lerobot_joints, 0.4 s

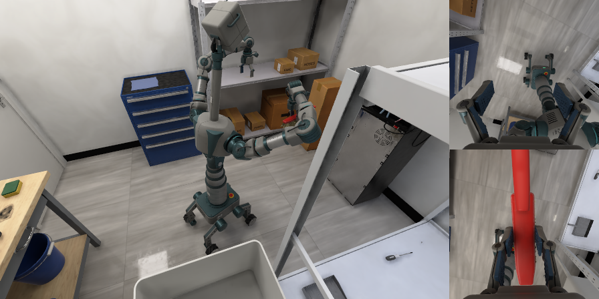R joints 152 47 -114 107 -67 89 -121, 480 -242 1107, 29 -3 -96, -9 -100 0, 35. L joints 160 25 -134 66 -38 106 -154, 499 234 1230, 0 0 -100, 0 -100 0, 96. Torso joints 241. Base. Camera -492 -815 1785, 44 60 -67, 79 -61 -3
{"right_j1.pos": 151.5, "right_j2.pos": 47.5, "right_j3.pos": -114.2, "right_j4.pos": 107.0, "right_j5.pos": -67.3, "right_j6.pos": 88.5, "right_j7.pos": -121.4, "right_grip.pos": 37, "left_j1.pos": 160.3, "left_j2.pos": 25.0, "left_j3.pos": -134.1, "left_j4.pos": 66.2, "left_j5.pos": -38.0, "left_j6.pos": 105.6, "left_j7.pos": -153.7, "left_grip.pos": 100, "t1.pos": 241.2, "forward.pos": 0.0, "left.pos": 0.0, "turn_left.pos": 0.0}

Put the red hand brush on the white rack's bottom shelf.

{"right_j1.pos": 151.5, "right_j2.pos": 48.6, "right_j3.pos": -114.4, "right_j4.pos": 107.0, "right_j5.pos": -67.6, "right_j6.pos": 88.6, "right_j7.pos": -122.2, "right_grip.pos": 27, "left_j1.pos": 160.1, "left_j2.pos": 23.9, "left_j3.pos": -133.9, "left_j4.pos": 65.7, "left_j5.pos": -37.7, "left_j6.pos": 105.6, "left_j7.pos": -153.2, "left_grip.pos": 100, "t1.pos": 241.2, "forward.pos": 26.8, "left.pos": -16.5, "turn_left.pos": -1.0}
